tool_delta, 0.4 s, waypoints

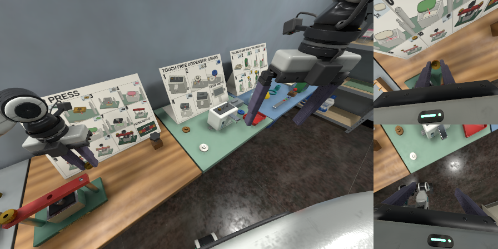R 239 233 257, 0 100 0, 100 0 2, 128. L -351 417 224, -1 100 1, 96 0 28, 29. Base. Camera 1279, 0 70 72, 100 0 0

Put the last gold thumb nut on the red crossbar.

R500500500 L476502447501498428472 B500500500
